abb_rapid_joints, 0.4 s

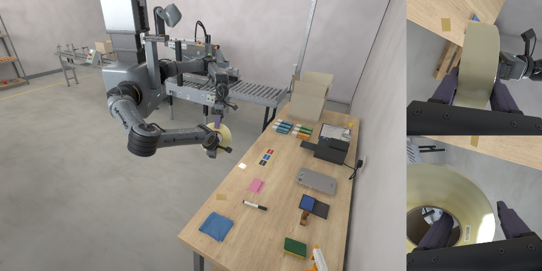R joints 88 54 -108 111 -34 17 -30, 448 -93 1192, 0 71 -70, 0 -70 -71, 77. L joints 92 41 -96 113 -44 12 -13, 449 -8 1281, 0 -69 -73, 0 -73 69, 52. Torso joints 662. Base. Camera 586 -1080 1898, -17 83 -53, 98 20 0
T_ROB_R: MoveAbsJ [88.4,53.6,-107.9,111.3,-33.9,17.3,-30.1], vmax, fine, tool0;
T_ROB_R: g_MoveTo 76.8;
T_ROB_L: MoveAbsJ [92.3,40.7,-95.6,113.0,-43.6,12.0,-13.0], vmax, fine, tool0;
T_ROB_L: g_MoveTo 52.3;
Set_torso [661.9];
Set_base [0.0,0.0,0.0];

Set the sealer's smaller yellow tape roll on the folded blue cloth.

T_ROB_R: MoveAbsJ [88.2,53.3,-107.8,111.1,-33.8,17.2,-30.1], vmax, fine, tool0;
T_ROB_R: g_MoveTo 36.8;
T_ROB_L: MoveAbsJ [92.1,41.2,-95.4,113.1,-43.0,12.3,-13.3], vmax, fine, tool0;
T_ROB_L: g_MoveTo 35.2;
Set_base [0.1,0.3,0.0];
